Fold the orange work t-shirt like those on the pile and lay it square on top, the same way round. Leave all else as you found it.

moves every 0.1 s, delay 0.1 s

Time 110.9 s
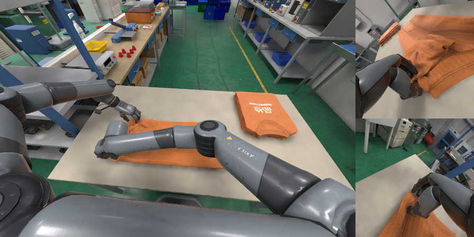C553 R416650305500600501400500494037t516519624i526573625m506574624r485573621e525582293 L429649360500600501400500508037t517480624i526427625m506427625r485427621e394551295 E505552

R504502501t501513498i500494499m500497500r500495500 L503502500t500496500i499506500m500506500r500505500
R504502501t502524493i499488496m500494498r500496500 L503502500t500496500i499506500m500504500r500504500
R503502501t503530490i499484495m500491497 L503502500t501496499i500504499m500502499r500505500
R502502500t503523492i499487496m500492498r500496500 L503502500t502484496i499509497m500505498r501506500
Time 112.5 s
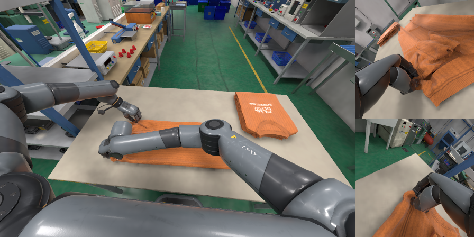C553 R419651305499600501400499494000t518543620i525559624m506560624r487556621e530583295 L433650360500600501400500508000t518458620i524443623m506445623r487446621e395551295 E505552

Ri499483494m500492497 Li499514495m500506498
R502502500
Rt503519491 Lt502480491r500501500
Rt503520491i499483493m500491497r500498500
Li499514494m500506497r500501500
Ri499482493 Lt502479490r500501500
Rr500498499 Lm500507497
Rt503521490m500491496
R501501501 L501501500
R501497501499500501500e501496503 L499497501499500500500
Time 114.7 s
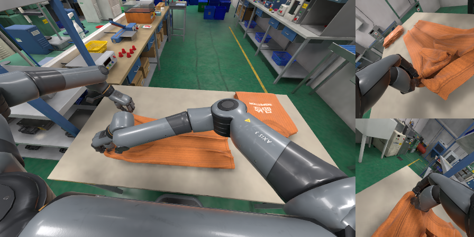C553 R419633305485599499401485494000t517543621i525559625m506559624r487552621e537569303 L427633363500600500400500508000t517457621i524443624m506446624r487449621e393545292 E505552

R500491498 L498491501
L499495500
R500499500
hold
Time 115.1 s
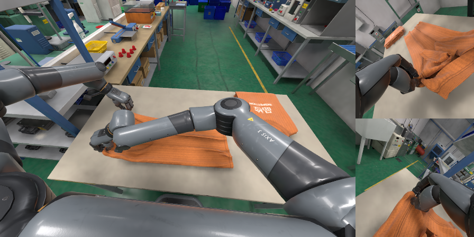C553 R419630305483599499402483494000t517543621i525559625m506559624r487552621e539569304 L426629364500600500400500508000t517457621i524443624m506446624r487449621e392543292 E505552

hold
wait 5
R507495499500500502500 L506496500
R514490499500500503500 L513493499
R519486499500500503500 L518490499
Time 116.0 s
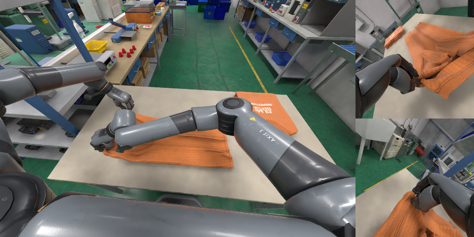C553 R422629305482598499402482494000t517543621i525559625m506559624r487552621e541569304 L428629364500600500400500508000t517457621i524443624m506446624r487449621e393543291 E505552

R520485499500500504500 L520489499
R520485499500500504500 L521488499e503491502
R521485498499500504500 L522487499
R524485498499500504500 L523486498
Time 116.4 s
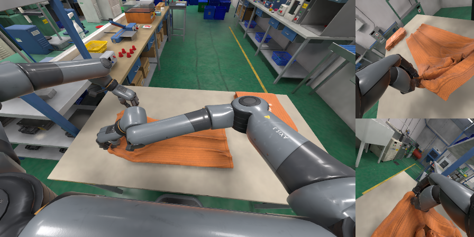C553 R430622304476597499403476494000t517543621i525559625m506559624r487552621e552569306 L437624363500600500400500508000t517457621i524443624m506446624r487449621e393540292 E505552

R526484498500500504500 L524486497
R527485497500499505500 L526486496
R528485495500499505500 L528485497500499500500
R530483496499500505500 L529484499e506490504
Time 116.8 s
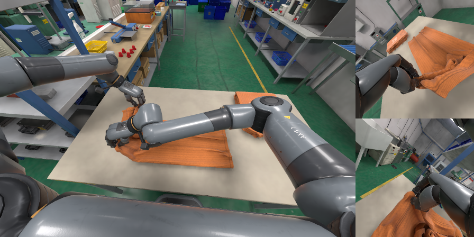C553 R441615303469595499405469494000t517543621i525559625m506559625r487552621e566569305 L447618362500600500400500508000t517457621i524443624m506446624r487449621e393537292 E505552

R531480497499500505500 L530484499
R533480497499500505500m500490496 L531482498
R533480497500501506500e539488487 L532480496
R536478497500501507500i498481492 L535476497
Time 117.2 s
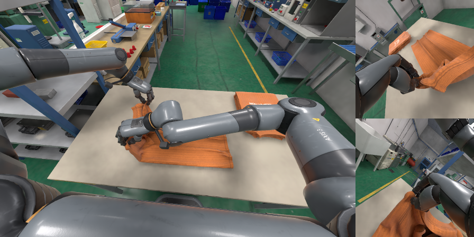C553 R455607302461592498408461494000t517543621i525559625m506559625r487552621e582566301 L461610361499600500400499507000t517457621i524443624m506446624r487449621e396534294 E505552

R539476496499501507500r500499500 L537474498
R540476497499501507500 L539473498e515487509
R538478498499501506500 L537475498
R529484499499501505500 L529482497
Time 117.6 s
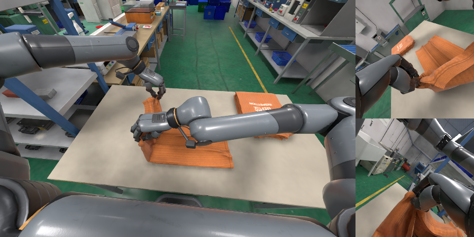C553 R471596301451587499413451496000t517543621i525558625m506559625r487552621e601558292 L477599361499600500400499507000t517457621i524443624m506446624r487449621e401529297 E505552

R519492499500501504500e512457487 L520490498
R515495501500501503500e503447491 L514494499
R516494501500501502500e504460488 L513495499
R518495499499500503500e509480485 L516496498
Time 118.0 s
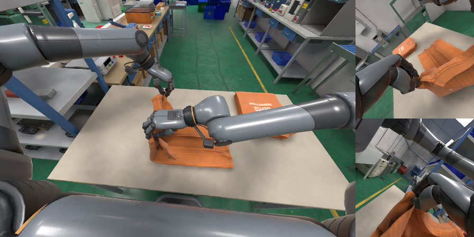C553 R480592301446584501416446498000t517543621i525558625m506559625r487551621e609540285 L486595360499600500400499507000t517457621i524443624m506446624r487449621e406526300 E505552

R527498497499500503500e515494478 L526497497
R535501497499501503500e523500469 L534500497
R538507496e523501466 L536506497
R539514496500501501500e519501466 L535512496
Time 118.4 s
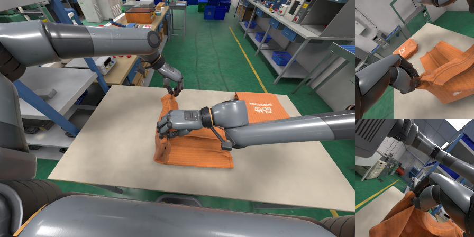C553 R492591300442582501418442499000t517543621i525558625m506559625r487551621e616535275 L497594359499600500400499507000t517457621i524443624m506446624r487449621e411525303 E505552

R538519498500502500500 L534515496
R536520500 L533517496
R534522500499501500500 L532521497e525506512
R533523500499502500500 L532522497
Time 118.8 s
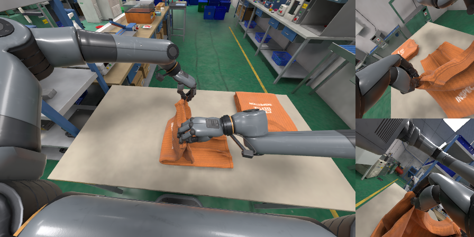C553 R509599299442581502419442501000t517543621i525558625m506559625r487551621e623535261 L512602357499600499400499507000t517457621i524443624m506446624r487449621e421527309 E505552

R534523499 L532521497
R534522498500502499500 L530521496
R533523497500502499500 L530522495
R532524497500502500500 L530523496e528510507
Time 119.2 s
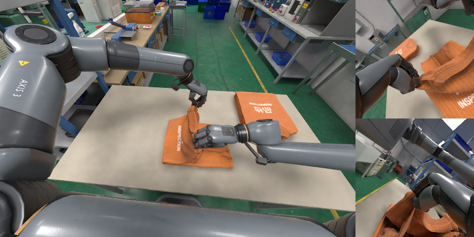C553 R523609298442581504419442504000t517543621i525558625m506559625r487551621e626536251 L526611356499600499400499507000t517457621i524443624m506446624r487449621e432531314 E505552

R530525497500502500500 L530524497e530513507
R529525496500502499500 L530523499e529515505
R528525496500502499500 L527523499e527517504
R527524498500502500500 L524521499e524516502
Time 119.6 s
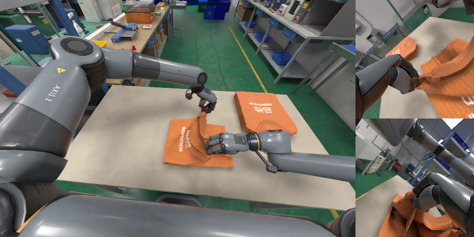C553 R537619297442582506419442507000t517543621i525558625m506559625r487551621e627537246 L539621355499600499400499507000t517457621i524443624m506446624r487449621e445537317 E505552

R524522498 L522520499e524515501
R522521498499502500500e502507497 L521518499
R519519498e502507497 L520516499
R517517497500501499500e501504500 L518515498
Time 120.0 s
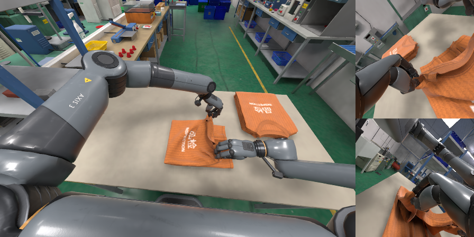C553 R547629296442581507419442510000t517543621i525558625m506559625r487551621e628540245 L549630354499600499400499507000t517457621i524443624m506446624r487449621e455544317 E505552

R516515498500501499500 L516513498
R516515499500502499500 L513513499
R515515499500502500500 L512513499
R513514499 L512512498
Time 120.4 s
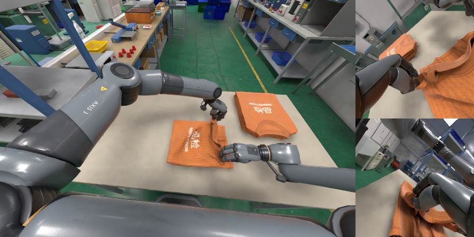C553 R555636295443582508419442511000t517543621i525558625m506559625r487551621e628542245 L556636354499600499400499507000t517457621i524443624m506446624r487449621e463551316 E505552

R511512499500501500500 L511511498
R509511499 L509509499
R508509499500501499500 L508508499
R506507500500501499500 L508507498
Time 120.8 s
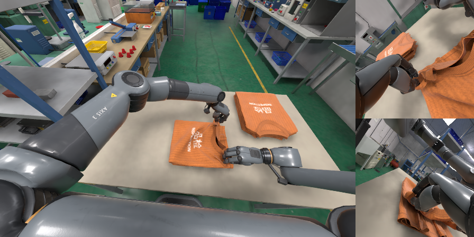C553 R559642295443582509419442512000t517543621i525558625m506559625r487551621e628545247 L560641353499600500400499507000t517457621i524443624m506446624r487449621e468556314 E505552

R503504500500501500500 L505504499
hold
hold
hold
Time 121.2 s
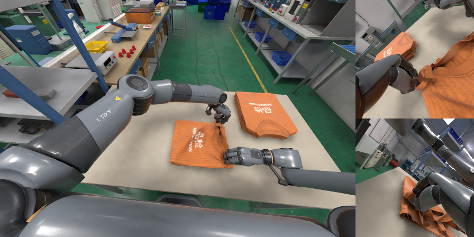C553 R560643295443582510419442513000t517543621i525558625m506559625r487551621e628545247 L562643353500600500400500507000t517457621i524443624m506446624r487449621e470558313 E505552

hold
L500500500
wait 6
R502500500 L500501500
R505501500 L501502500
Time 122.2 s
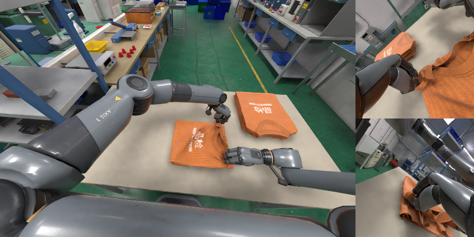C553 R560643295443582510419442513000t517543621i525558625m506559625r487551621e628545247 L562643353500600500400500507000t517457621i524443624m506446624r487449621e470558313 E505552

R506503499 L501502499
R506503498 L501503498
R506503499 L501503498500501500500
R506503499 L502503499
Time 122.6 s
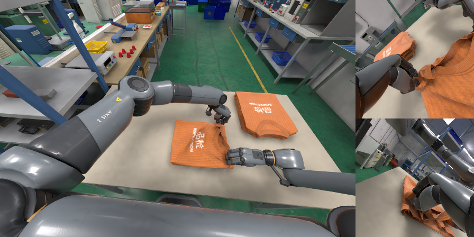C553 R563644294443582510419442513000t517543621i525558625m506559625r487551621e628546247 L562644353500600500400500507000t517457621i524443624m506446624r487449621e471559313 E505552

R504503499 L501502499
R504502499 L500502499
L500500500
hold
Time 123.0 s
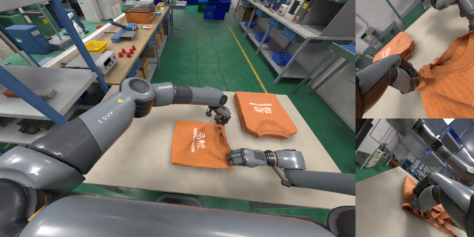C553 R565645294443582510419442513000t517543621i525558625m506559625r487551621e628546247 L562645352500600500400500508000t517457621i524443624m506446624r487449621e472560313 E505552

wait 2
Rt503518492i499485494m500493496r500502500 Lt502482492i499513495m500505497r500498500
Rt501501499i500498498m500502499r499511501 Lt501497498i500502498m500496499r499492500
Rt500482502i501512499m500512499r499516501 Lt500514502i501490500m500488500r499484501
Rt500475503i501516500m500515500r498518500 Lt499520503i501486501m500484501r498482500
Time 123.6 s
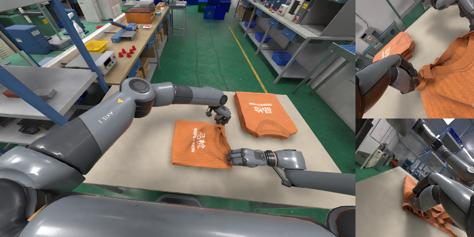C553 R565645294443582510419442513001t517542621i525559624m506561624r486558622e628546247 L563645352500600500400500508000t518458620i524442624m506444623r487444621e472560313 E505552

Rt500475502i502517500m500514500r499511499 Lt499521503i501487501m500487502r499489500
Rt500488500i501508500m500507500r499509499 Lt499510501i501494501r499495499
Rt500496500 Lt500503500m500498500
Lr500499500
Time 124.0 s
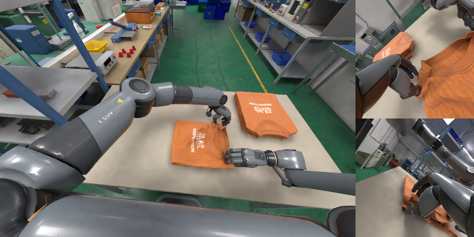C553 R565645294443582510419442513042t517518623i526576624m506576624r485574621e628546247 L563645352500600500400500508032t517477623i526429625m506429625r485430621e472560313 E505552

hold
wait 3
R504500500 L503500499
R508499500 L506499498
R510498500500500499500 L509497498
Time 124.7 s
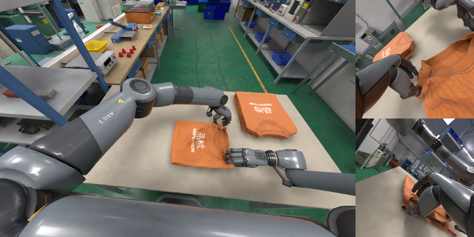C553 R566645294443582510419442513042t517517624i526576624m506576624r485576621e628546247 L564645352500600500400500508032t517477623i526429625m506429624r485429621e472560312 E505552

R511496500 L511495499
R513493500499500499500 L512493499
R514490500 L512492499
R515488499500500498500 L512489499
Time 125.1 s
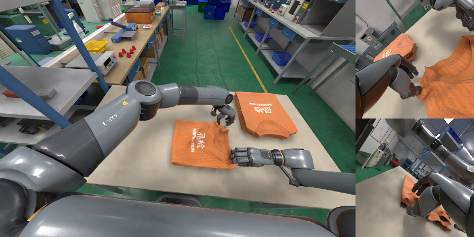C553 R572643294444583509419444514042t517517624i526576624m506576624r485576621e628544245 L568642352500600500400500508032t517477623i526429625m506429624r485429621e476561311 E505552

R514486499500500496500 L512485500e510492496
R512483501499500495500 L508482501501499500500e505486499
R511479503499500495500 L503479501
R507477503499500494500 L497478501500498499500
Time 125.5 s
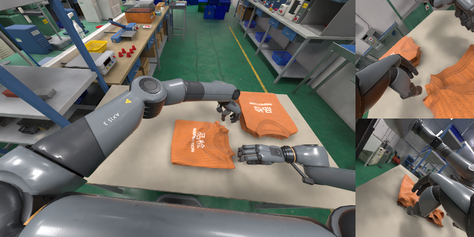C553 R578636295449586509415449514042t517517624i526576624m506576624r485576621e628539239 L572635352499600500400499507032t517477623i526429625m506429624r485429621e480557310 E505552

R504478503498500493500 L493479500
R503479504499500494500 L491480500500498500500
R502482503499500496500 L491483499
R501489501499500498500 L495490499
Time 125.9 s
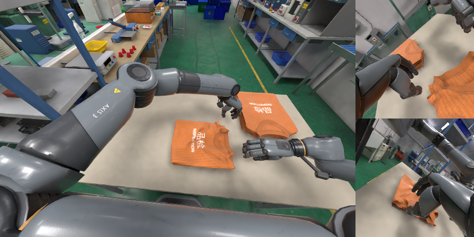C553 R580627296458590508411457515042t517517624i526576624m506576624r485576621e627534231 L570626352500600500400500505032t517477623i526429625m506429624r485429621e475549312 E505552

hold
hold
hold
R500500500
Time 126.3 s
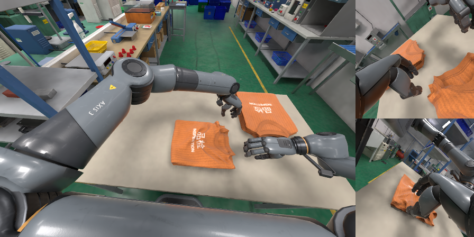C553 R580625296459591507410458515042t517517624i526576624m506576624r485576621e626533230 L569625352500600500400500504032t517477623i526429625m506429624r485429621e472547313 E505552

R500495500e500495500 L500495499e501492499
R500487500e500487500 L500487500e501484499
R500479499e500480499 L500479500e500479500
R500475499e499478498 L499475499e499477500
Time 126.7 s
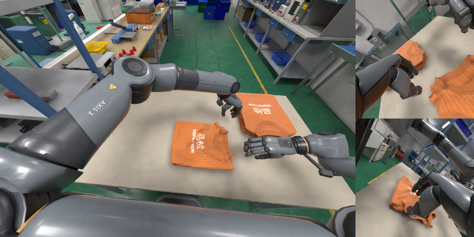C553 R580625296459591507411458515042t517517624i526576624m506576624r485576621e626534229 L569625352500600500400500504032t517477623i526429625m506429624r485429621e473547313 E505552

R499476500e500478498 L499475500e499477500
R499477500e500479499 L499477500e499478500
R500479500e500480500 L500480500e500479500
R500484500e501481503 L500484500e501482500
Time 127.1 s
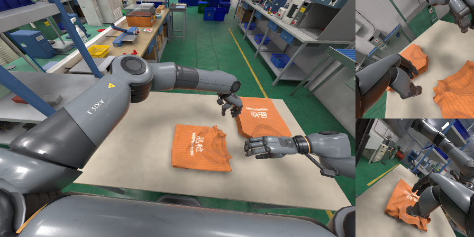C553 R580623296459591507410458515042t517517624i526576624m506576624r485576621e626533229 L569623352500600500400500505032t517477623i526429625m506429624r485429621e473546313 E505552

R500493500e501488505 L500492500e502490500
hold
hold
hold
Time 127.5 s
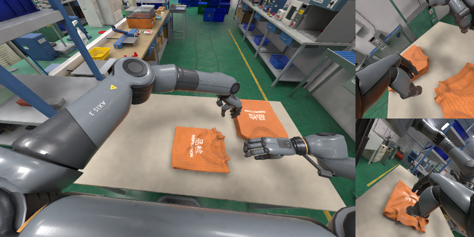C553 R581626296459591507411458515042t517517624i526576624m506576624r485576621e627533230 L569625352500600500400500505032t517477623i526429625m506429624r485429621e473546313 E505552

hold
hold
R500499500 Le494508502
L500500500e489519503
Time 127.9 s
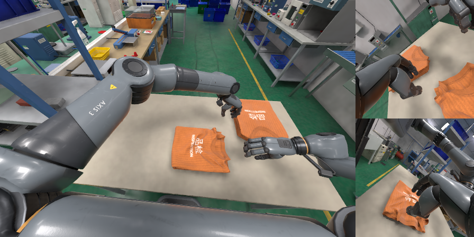C553 R580625296459591507411458515042t517517624i526576624m506576624r485576621e627533230 L569625352500600500400500505032t517477623i526429625m506429624r485429621e473546313 E505552

Le490527503
Le491529501
Le493530499
Le494530496
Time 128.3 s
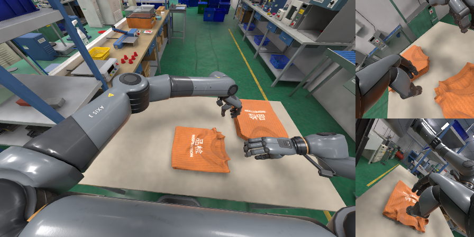C553 R581625296459591507410458515042t517517624i526576624m506576624r485576621e627533230 L569625352500600500400500504032t517477623i526429625m506429624r485429621e469557314 E505552

Le498531494
Le501531491
L500500500e504531489
Le507529487
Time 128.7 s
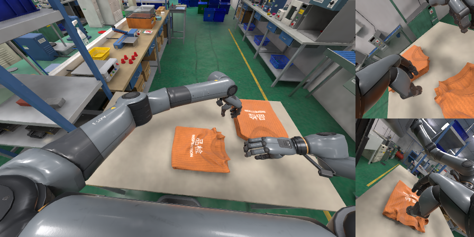C553 R581625296459591507410458515042t517517624i526576624m506576624r485576621e627533230 L569625352500600500400500505032t517477623i526429625m506429624r485429621e468570311 E505552

R500500501t500497500i500503500m500503500r500504500 L496500500500499500500t500504500i500497499m500497500r500496500e502525488
R500500505500500498500t500493500i501507500m500507500r499508500 L479500500500493500500t500509500i501491499m500491500r499491500
R501500509500500497500 L463500501500488500500t500512500i501489500m500488500r499489500
R500500512500500497500 L456501500500486500500r499492500
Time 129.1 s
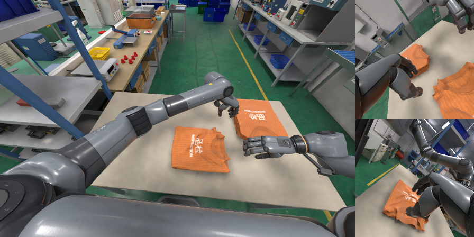C553 R581625298460591507410460515051t517513624i527581624m506581624r484581621e626533230 L563625352500600500400500497043t517483623i526423624m506423624r485423621e465581308 E505552

R499500514500500497500r500501500 L457501498500486500500m500496500e458523492
R501500513500500497500 L460501497500486500500
R503501511499500497500 L462500498499486501500i500499500
R503501511499500497500 L463500497499486501500
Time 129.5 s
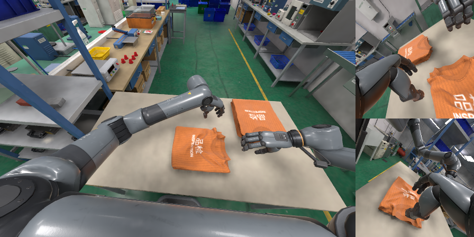C553 R582626303464593506408464515056t517510624i527583624m506583624r484583621e627534234 L545625351501600501403501476056t517490623i527418625m506417624r484417621e446591305 E505552

R501501512500500497500 L464501495500486500500
R500501512500500497500 L464501495500486500500
R500502512500500496500 L466501496499486501500
R501502512500500496500 L471500495499486501500
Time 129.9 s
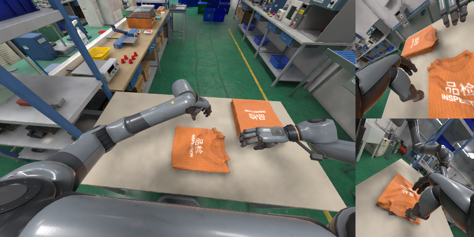C553 R582626308469595506407468516056t517510624i527583624m506583624r484583621e628535237 L529625349501600501411501455057t517490623i527417625m506417624r484417621e431597299 E505552

R501502513499500497500 L475499494500486500500
R501502514499500497500 L477499493500486500500
R499501514500500497500 L478500493500486501500
R499501514500500497500 L480500493499485501500
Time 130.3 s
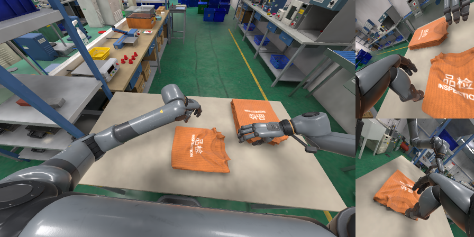C553 R583627314473596505405473516056t517510624i527583624m506583624r484583621e627536242 L518625347501600500422501437057t517490623i527417625m506417624r484417621e422600292 E505552

R498502515500499497500 L483501492499484500500
R496502517 L485502490500484500500
R493502518500500498500 L484503489500484501500
R491501520500500497500 L483503488500483501500
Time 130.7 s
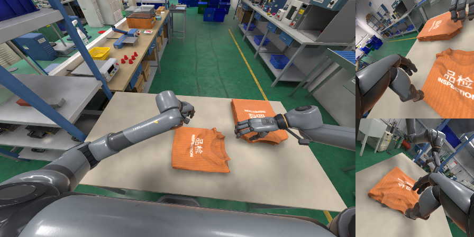C553 R581628321476597504404476515056t517510624i527583624m506583624r484583621e627538248 L510625343501600500440500420057t517490623i527417625m506417624r484417621e418604285 E505552

R488501521500499497500 L483503487500483500500
R485502522500499497500 L484504486500484500500
R484503521 L485505485500484501500
R482503521500499498500 L486504485500483501500
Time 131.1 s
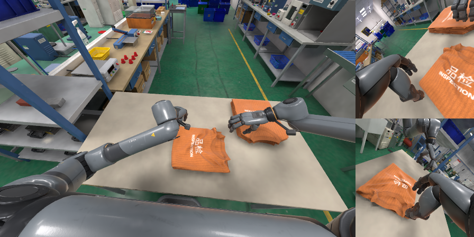C553 R576629330481598504403480514056t517510624i527583624m506583624r484583621e625540256 L503627337501600500462501408057t517490623i527417625m506417624r484417621e416608278 E505552

R480503521500499497500 L488504485500484500500
R478503521500500497500 L489505485499484500500e501507489
R477503520500500498500 L489506485499483501500e502506490
R477503519500499498500 L490506484500484501500e504507488
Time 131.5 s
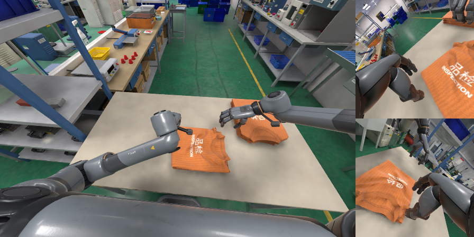C553 R567631339484599503402484513056t517510624i527583624m506583624r484583621e622542266 L498629331501600500486500401057t517490623i527417625m506417624r484417621e416612272 E505552

R477503518500499498500 L491507484500484500500e505509486
R476504516500499497500 L491507484500483500500e507509488
R475504514 L492507486500483501500
R474504512500500498500e487499518 L494507486499484501500
